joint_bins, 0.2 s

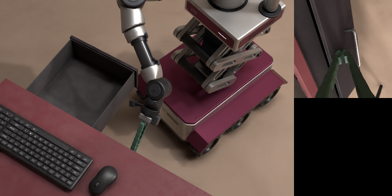R joints 23 90 63 98 36 -49 -4, 692 210 626, 63 22 -74, -70 -24 -67, 0. Torso joints 87. Camera 1134 773 2198, -34 -38 -86, -77 64 2

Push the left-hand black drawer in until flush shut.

127 128 128 125 130 130 127 0 128
